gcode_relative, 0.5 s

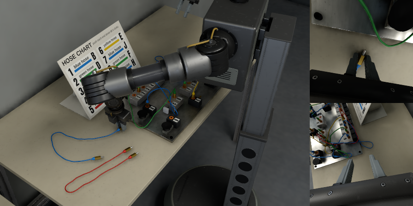R 384 -441 244, 20 54 -82, 94 -35 0, 40. L 434 218 14, -6 -17 -98, -96 28 1, 18. Base. Camera -114 1291 1232, 26 -70 -67, -93 -36 1

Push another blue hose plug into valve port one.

T2 G91 G1 X1.6 Y3.9 Z2.4 A-30.4 B8.4 C-2.4 S18.4
